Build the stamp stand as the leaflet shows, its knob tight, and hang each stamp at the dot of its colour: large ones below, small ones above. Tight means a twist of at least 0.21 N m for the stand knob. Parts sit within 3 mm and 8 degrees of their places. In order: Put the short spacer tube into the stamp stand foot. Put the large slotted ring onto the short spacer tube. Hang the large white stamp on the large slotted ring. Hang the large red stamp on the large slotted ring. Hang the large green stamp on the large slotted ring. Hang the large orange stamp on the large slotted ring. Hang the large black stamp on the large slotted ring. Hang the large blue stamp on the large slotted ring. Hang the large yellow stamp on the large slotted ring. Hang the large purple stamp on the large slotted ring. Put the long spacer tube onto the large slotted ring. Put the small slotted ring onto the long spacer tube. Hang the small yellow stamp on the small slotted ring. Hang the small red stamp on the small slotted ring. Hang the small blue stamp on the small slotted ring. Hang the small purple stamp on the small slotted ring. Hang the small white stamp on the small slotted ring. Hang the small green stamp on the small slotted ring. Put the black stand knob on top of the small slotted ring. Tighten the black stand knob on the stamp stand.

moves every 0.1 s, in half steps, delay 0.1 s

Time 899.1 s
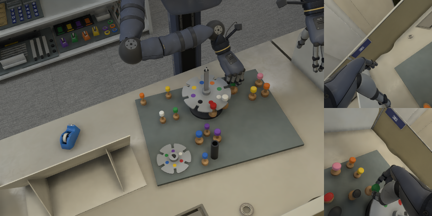C551 R546731470500600500557500418010t515529624i515563625m506545562r490543556l478541551e454680468 L601685448500600500479500598096t515512623i521394624m504394625r487393622l472396602e636678529

R492500498
hold
hold
hold
R493500496
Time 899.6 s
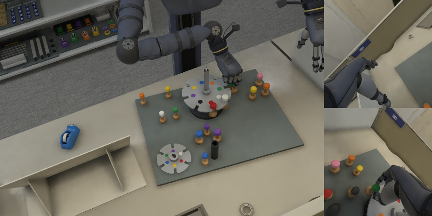C551 R545731469500600500557500418010t515529624i515563625m506545562r490543556l478541551e453680468 L601685448500600500479500598096t515512623i521394624m504394625r487393622l472396602e636678529

R484500492502500500500
R476500490
R473500491
R483504496
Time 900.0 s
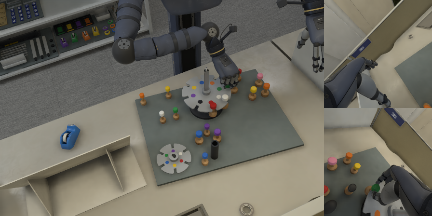C551 R541731467500600501557501418010t515529624i515563625m506545562r490543556l478541551e447679468 L601685448500600500479500598096t515512623i521394624m504394625r487393622l472396602e636678529

R490506498
R496506501500500502500
hold
hold
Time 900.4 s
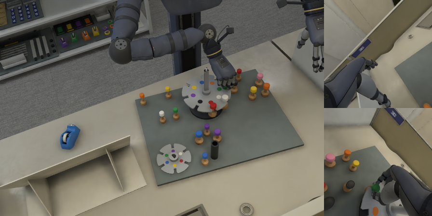C551 R539732467499600501557501418010t515529624i515563625m506545562r490543556l478541551e446680468 L601685448500600500479500598096t515512623i521394624m504394625r487393622l472396602e636678529

hold
Rt500507498i501493498
Rt499500500i500499500
Rt500499500i500502500
Rt500498500i500503500
Rt500497500i500504500
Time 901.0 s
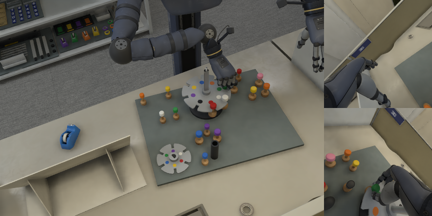C551 R539732467499600501557501418012t515527624i515564626m506545562r490543556l478541551e446680469 L601685448500600500479500598096t515512623i521394624m504394625r487393622l472396602e636678529

Rt500494500i500507500m500500502r500499502l500499501
Rt500496500m500499507r500497503l501497503
Rm500499509r500499505l501498505
Ri500501500m500499507r500499504
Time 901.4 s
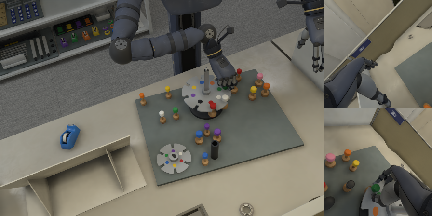C551 R539732467499600501557501418021t515522624i515572626m506544567r490541558l479539553e446680469 L601685448500600500479500598096t515512623i521394624m504394625r487393622l472396602e636678529

Rm500500505
R502488500m500500502r500500502l500500502
R502468500m500500502r500500502
R524458504500498500500r500500502l500500502e523474489
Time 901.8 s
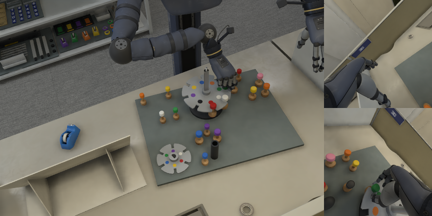C551 R540730467499600501557501418021t515522624i515572626m506543573r490541562l479539557e447678468 L601685448500600500479500598096t515512623i521394624m504394625r487393622l472396602e636678529

R558460508500494500500r500500502e559476488
R586472511500492500500r500500502l501500502e584488492
R602486513500492500500r500500502e595498499
R606502514499492498500e598500506
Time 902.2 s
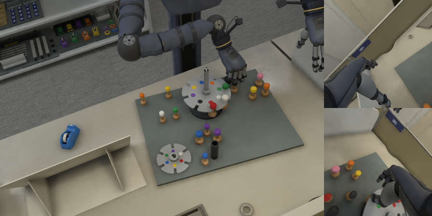C551 R553723469499600501560501420021t515522624i515572626m506543574r490541565l479539559e463675466 L601685448500600500479500598096t515512623i521394624m504394625r487393622l472396602e636678529

R603516515499490498500r500499501
R594528513498490500500
R581540512499492498500
R560544509
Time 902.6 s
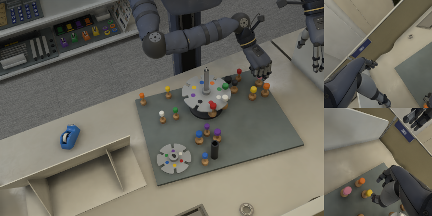C551 R575727472499600500566501425021t515522624i515572626m506543574r490540566l479539559e482678470 L601685448500600500479500598096t515512623i521394624m504394625r487393622l472396602e636678529

R532538504499498498500
R510530502e507528514
R500518500e497530512
R498510500500500500500e496520507
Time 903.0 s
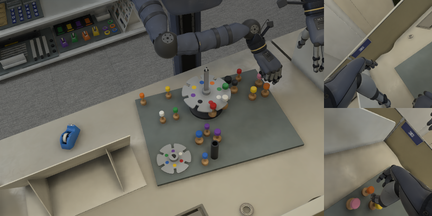C551 R582734473500600500567500426021t515522624i515572626m506543574r490540566l479539559e486683474 L601685448500600500479500598096t515512623i521394624m504394625r487393622l472396602e636678529

hold
hold
hold
hold
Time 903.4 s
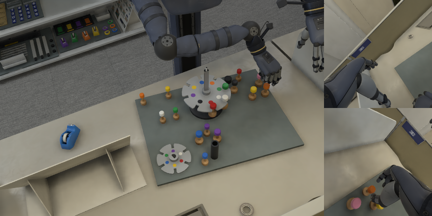C551 R582735473500600500567500426021t515522624i515572626m506543574r490540566l479539559e485684474 L601685448500600500479500598096t515512623i521394624m504394625r487393622l472396602e636678529

R498514500
R500528500
R500530500
R500522502
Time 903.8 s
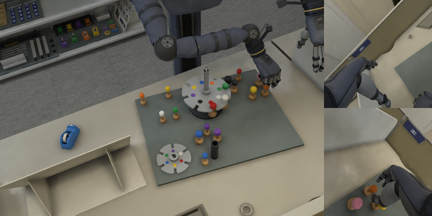C551 R582740473500600500567500426021t515522624i515572626m506543574r490540566l479539559e485687475 L601685448500600500479500598096t515512623i521394624m504394625r487393622l472396602e637678529

R500514500
R500508500
hold
hold
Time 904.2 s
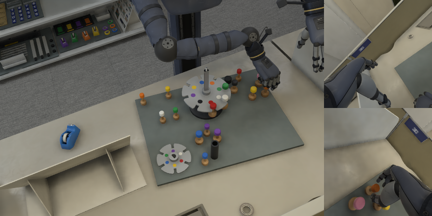C551 R582742473500600500567500426021t515522624i515572626m506543574r490540566l479539559e485688476 L601685448500600500479500598096t515512623i521394624m504394625r487393622l472396602e637678529

hold
Rt500504501i500494500
hold
Rt500504500i500494500
Rt500506500i500494500
Rt500506500i500494500
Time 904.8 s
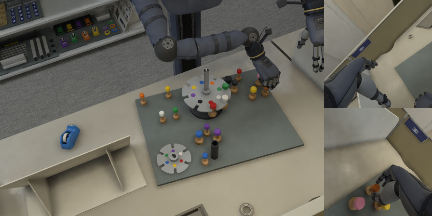C551 R582742473500600500567500426014t515525625i515567626m506543574r490540566l479539559e485688476 L601685448500600500479500598096t515512623i521394624m504394625r487393622l472396602e636678529

Ri500493500
Rt501504498i501494498
Rt501510497i502489496m500500497r500500497l500500498
Rt502515495i503485494
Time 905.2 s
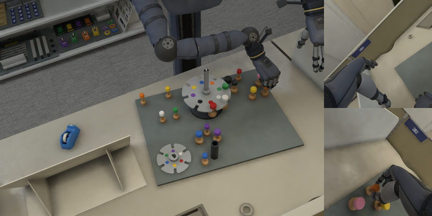C551 R582742473500600500567500426011t515527625i515563626m506543574r490540566l479539559e485688476 L601685448500600500479500598096t515512623i521394624m504394625r487393622l472396602e636678529

Ri502487496m500500497r500500497l501500497
R500488500t501516496i502486496m500500497r500500497l501501497
R502464500500498498500m500500497r500500497
R506438501500494498500t501515496m500500497r500500497l500500498
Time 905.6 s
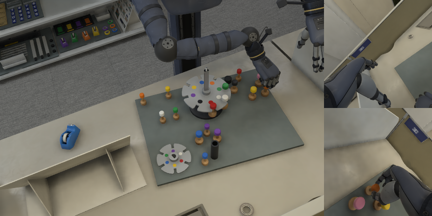C551 R582740473500600500567500426009t515529624i516563626m507544570r490540562l479539556e485687475 L601685448500600500479500598096t515512623i521394624m504394625r487393622l472396602e636678529

R512418503500488500500i502485495m500500497r500500497l500500498e508454484
R517404504500486502500e515442483
R520398503500484500500m500500497r500501498l500501498e517426482
R520398503500484500500e515410481
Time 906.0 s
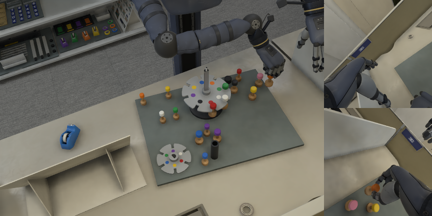C551 R584724473500600500572500431009t515529624i515563626m507544567r490540559l479540553e487679472 L601685448500600500479500598096t515512623i521394624m504394625r487393622l472396602e636678529

R517398504500486500500e512398484
R513400507500484500500m500501498r500501499l500501499e506398491
R502400509500478500500e496414493 Le501496502
R476432513500476500500e470464486
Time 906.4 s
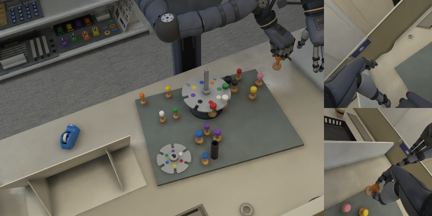C551 R588699474500600499581499442010t515529624i515563626m507544564r490541557l478541552e489653469 L601685448500600500479500598096t515512623i521394624m504394625r487393622l472396602e637677529

R439490520502476500500r499501499l500501499e441508479
R419532519502478500500
R415554518500482500500
R419562521500484500500
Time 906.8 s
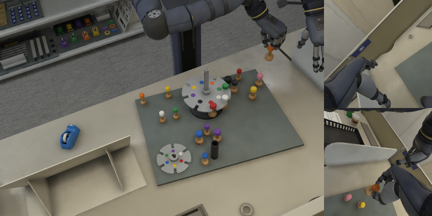C551 R575698478500600500590499457010t515529624i515563626m507545563r490542556l478542551e473657464 L601685448500600500479500598096t515512623i521394624m504394625r487393622l472396602e637678528

R422564522502486500500
R421564519501486502500
R421564519500484502500
R421564519500484500500
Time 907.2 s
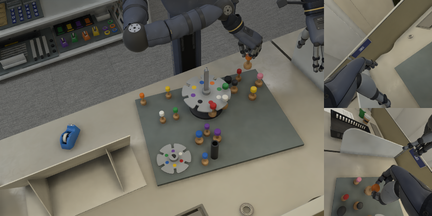C551 R560710482500600500594500466010t515529624i515563626m507545563r490542556l478542551e460664464 L601685448500600500479500598096t515512623i521394624m504394625r487393622l472396602e637678528

R421562519502484500500e416526514
R423560518502486500500e423518518
R430554516500488500500e427520521
R445542507500490502500
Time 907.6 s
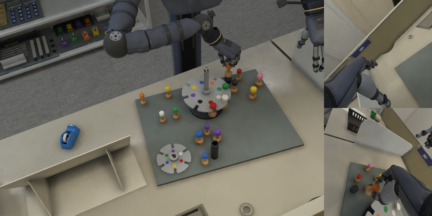C551 R541726487500600500598500478010t515529624i515563626m507545563r490542556l478542551e438672468 L601685448500600500479500598096t515512623i521394624m504394625r487393622l472396602e637678529

R465522493
R481510487502498500500
R490502489
R496498493
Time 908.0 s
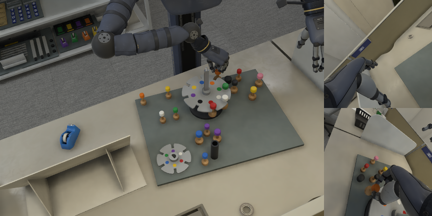C551 R533730486500600500598500482010t515529624i515563626m507545563r490542556l478542551e432672470 L601685448500600500479500598096t515512623i521394624m504394625r487393622l472396602e637678529

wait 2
R500500500
hold
R500500500500500502500
R502500499499500504500
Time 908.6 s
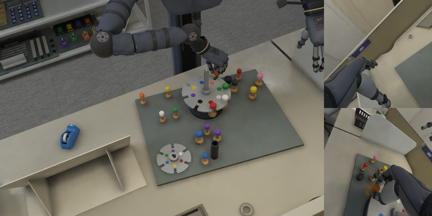C551 R533730485500600500598500482010t515529624i515563626m507545563r490542556l478542551e432672470 L601685448500600500479500598096t515512623i521394624m504394625r487393622l472396602e637678529

R502500492501500504500
R497500487501500504500
R490500481
R485500478
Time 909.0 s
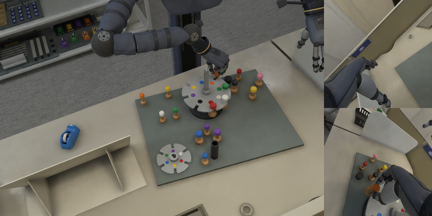C551 R533730484497600501598503482010t515529624i515563626m507545563r490542556l478542551e433671469 L601685448500600500479500598096t515512623i521394624m504394625r487393622l472396602e637678529

R486502482
R490506489
R497506495
hold
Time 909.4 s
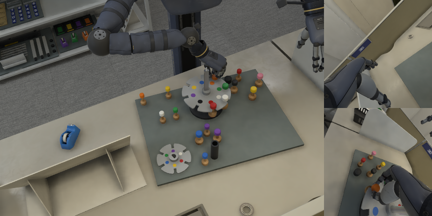C551 R530731480497600500598503482010t515529624i515563626m507545563r490542556l478542551e429670470 L601685448500600500479500598096t515512623i521394624m504394625r487393622l472396602e637678529

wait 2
Rt500507498i501492498
Rt500499500i500499500
Rt500499500i500502500
Rt500498500i500503500
Rt500497500i500504500
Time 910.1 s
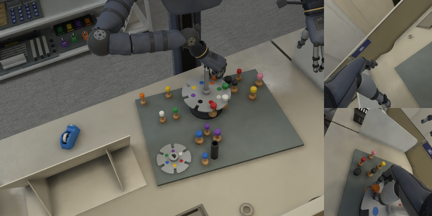C551 R530731480497600500598503482013t515527625i515564626m507545563r490542556l478542551e430670470 L601685448500600500479500598096t515512623i521394624m504394625r487393622l472396602e637678529

Rt500493500i500508500m500500502r500499502l500499501
Rt500496500i500506500m500500506r501497503l501498505
Rm500498507r500499506l500499503
Rm500499507r500500504l501499505
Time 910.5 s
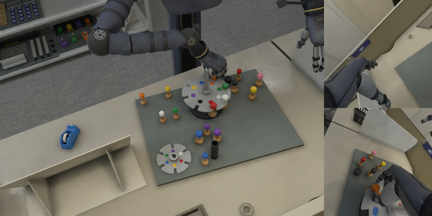C551 R530731480497600500598503482021t515522624i515572626m507544567r490540559l478540554e430670470 L601685448500600500479500598096t515512623i521394624m504394625r487393622l472396602e637678529

Rm499500505r500499503l501499504
R500490500r500500502
R500472500m500500502r500500502l500499502
R514460501500504500500r500500502l500500502
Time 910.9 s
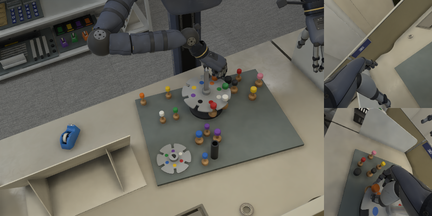C551 R530730480497600500598503482021t515521624i515573626m506544573r490540563l479539558e429668470 L601685448500600500479500598096t515512623i521394624m504394625r487393622l472396602e637678529

R539458501500514498500m500500501r500500502
R563474503499522498500e567500480
R580504503499528498500e587522482
R574532502499526496500e580540493
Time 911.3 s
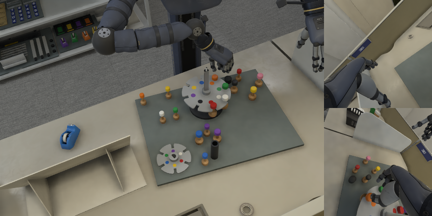C551 R540723480498600500595502470021t515521624i515573626m506543574r490540565l479539560e443669466 L601685448500600500479500598096t515512623i521394624m504394625r487393622l472396602e637677529

R553548503499520496500
R531548501499514498500
R512538501
R502524500
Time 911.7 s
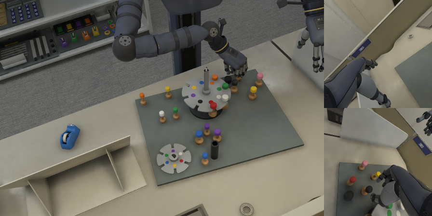C551 R551732481500600500590500457021t515522624i515573626m506543574r490540565l479539560e451677467 L601685448500600500479500598096t515512623i521394624m504394625r487393622l472396602e637677529

R500514502
R500506500
R500502500
hold
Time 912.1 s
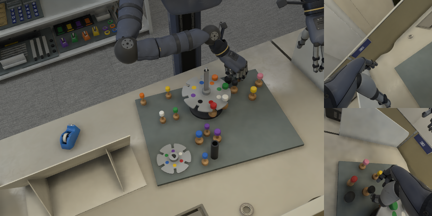C551 R551735481500600500590500457021t515522624i515573626m506543574r490540565l479539560e451679468 L601685448500600500479500598096t515512623i521394624m504394625r487393622l472396602e637677529

hold
R498516501
R498530501
R498530500
R500522500
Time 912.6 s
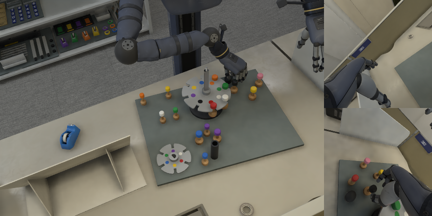C551 R551739481500600500590500457021t515522624i515573626m506543574r490540565l479539560e451682469 L601685448500600500479500598096t515512623i521394624m504394625r487393622l472396602e637678529

R500514500
R500508500
R500504500500502500500
hold
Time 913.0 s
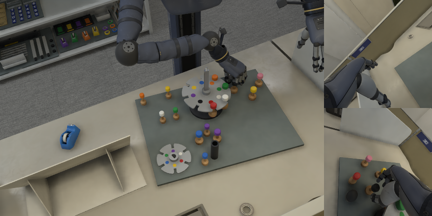C551 R551742481500600500590500457021t515522624i515573626m506543574r490540565l479539560e451683469 L601685448500600500479500598096t515512623i521394624m504394625r487393622l472396602e637677529

hold
hold
Rt500505500i500494500
hold
Rt500505500i500493500
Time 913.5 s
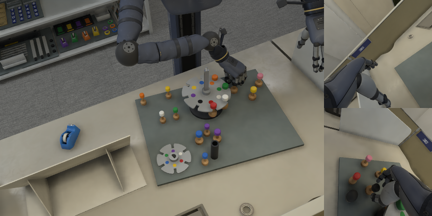C551 R551742481500600500590500457016t515525624i515568626m506543574r490540565l479539560e451683469 L601685448500600500479500598096t515512623i521394624m504394625r487393622l472396602e637677529

Rt500504500i500493500
Rt500504500i500493500
Rt500500499i500497499
Rt501506498i501493497m500500499l500500499
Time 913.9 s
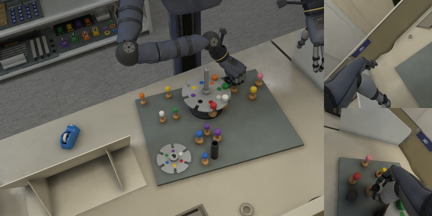C551 R551742481500600500590500457012t515527625i515564626m506543574r490540565l479539560e451683469 L601685448500600500479500598096t515512623i521394624m504394625r487393622l472396602e637677529

Rt501512497i502488496m500500497r500501498l500500497
Rt501516496i502486496r500500497l501500497
Rm500500497r500500497
R500486498m500500497r500500497l501501498
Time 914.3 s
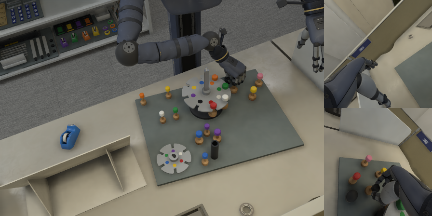C551 R551742481500600500590500457010t515528624i515562626m506544571r490540563l479539557e451683469 L601685448500600500479500598096t515512623i521394624m504394625r487393622l472396602e637677529

R506464493m500500497r500500497l501500498e505474489
R517442482m500500497l500500498e513456483
R529426468i502486495m500500497r500500497l500500498
R534418453
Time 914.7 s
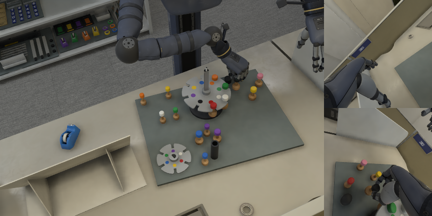C551 R554731477500600500590500457010t515528624i515562626m506544567r490540560l479540554e454675466 L601685448500600500479500598096t515512623i521394624m504394625r487393622l472396602e637678529

R531418442m500500497r500501497l500501498
R521428431
R506442417
R491460405m500501498r500501499l500501499e483466496
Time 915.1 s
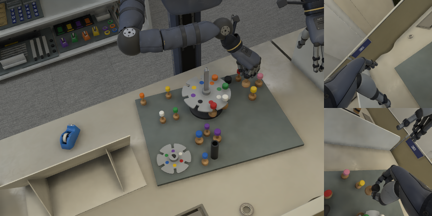C551 R559715461500600500590500457010t515528624i515562625m506544565r490541557l479541552e456665464 L601685448500600500479500598096t515512623i521394624m504394625r487393622l472396602e637678529

R476480399
R463492402
R451498407r499501499l500500499
R436500416
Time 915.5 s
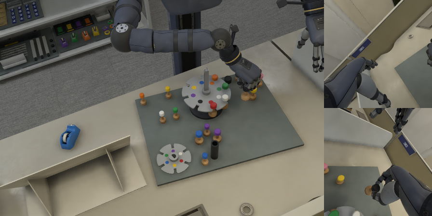C551 R551712440500600500590500457010t515528624i515562625m506545563r490542556l478542551e450662464 L601685448500600500479500598096t515512623i521394624m504394625r487393622l472396602e637678529

R423500427
R414500439e437496511
R406502454
R401506469
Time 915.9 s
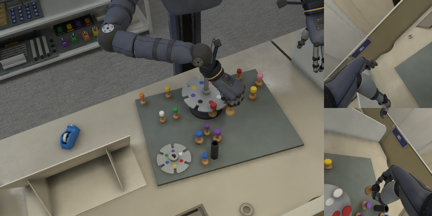C551 R535712427500600500590500457010t515528624i515562625m506545563r490542556l478542551e441663466 L601685448500600500479500598096t515512623i521394624m504394625r487393622l472396602e637678529

R399518485
R406532505
R419550529
R435558546e435514537
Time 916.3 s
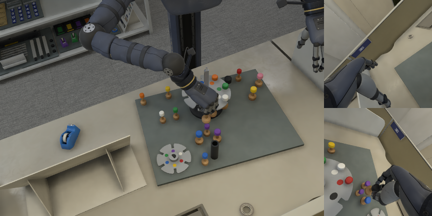C551 R514718426500600500590500457010t515528624i515562625m506545563r490542556l478542551e424665472 L601685448500600500479500598096t515512623i521394624m504394625r487393622l472396602e637678529

R452560554
R471548550
R490528541
R503510528
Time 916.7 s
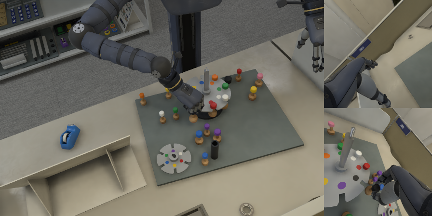C551 R505729437500600500590500457010t515528624i515562625m506545563r490542556l478542551e412668480 L601685448500600500479500598096t515512623i521394624m504394625r487393622l472396602e637678529

R506504516
R504500507
R501500502
R500500500500498500500
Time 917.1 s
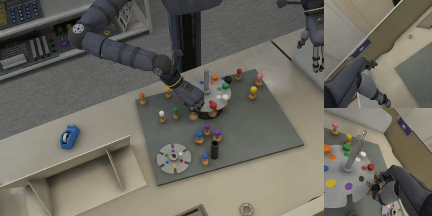C551 R506730440500600500590500457010t515528624i515562625m506545563r490542556l478542551e411669480 L601685448500600500479500598096t515512623i521394624m504394625r487393622l472396602e637678529

hold
hold
R504498501500500502500
R506498501501500504500
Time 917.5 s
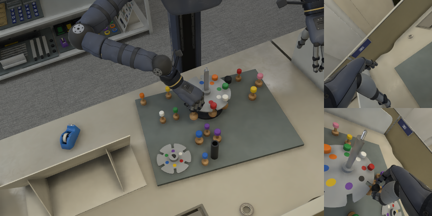C551 R506730440499600500590500457010t515528624i515562625m506545563r490542556l478542551e412669480 L601685448500600500479500598096t515512623i521394624m504394625r487393622l472396602e637678529

R505500503500500506500
R505502503500500506500
R508500510501500504500
R510500517
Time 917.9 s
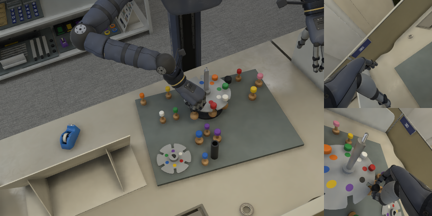C551 R508730441495600501590504457010t515528624i515562625m506545563r490542556l478542551e414669478 L601685448500600500479500598096t515512623i521394624m504394625r487393622l472396602e637678529

R513500522500500502500
R513500522
R508504516
R502508509
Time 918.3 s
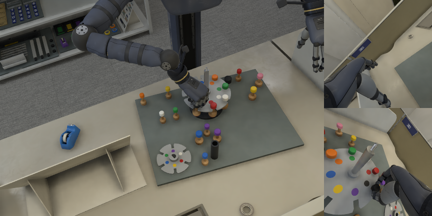C551 R510731445495600500590505457010t515528624i515562625m506545563r490542556l478542551e415670478 L601685448500600500479500598096t515512623i521394624m504394625r487393622l472396602e637678529

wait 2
R500500500
hold
Rt501511497i502490497r500501500
Rt500504499i500497499
